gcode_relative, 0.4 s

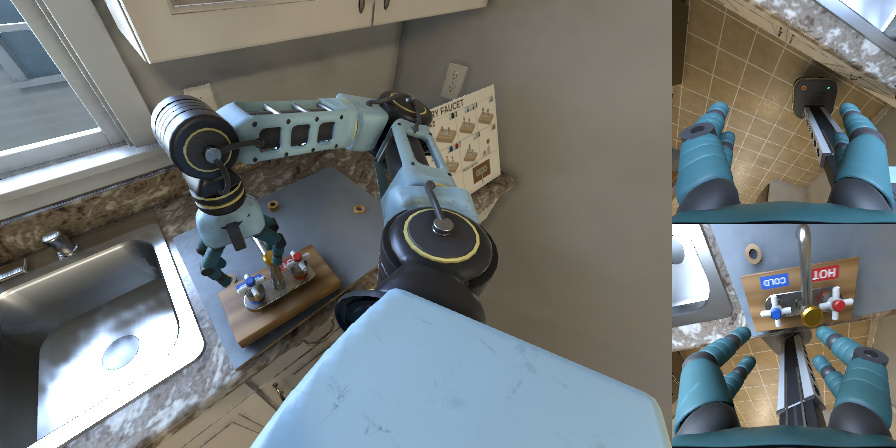R 329 -226 209, 0 0 -100, -59 -81 0, 67, tips 19 -42 131, 19 42 131, -19 42 131, -19 -41 131. L 350 321 329, 0 0 -100, 0 -100 0, 112, tips 19 66 131, 19 -66 131, -19 -66 131, -19 66 131. Base. Head -63 47. Camera 88 -71 564, 31 -61 -73, -89 -45 0

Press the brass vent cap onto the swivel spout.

T1 G91 G1 X2.1 Y22.0 Z2.9 A-0.2 B0.0 C0.0 S69.3
T2 G91 G1 X0.3 Y1.0 Z-0.3
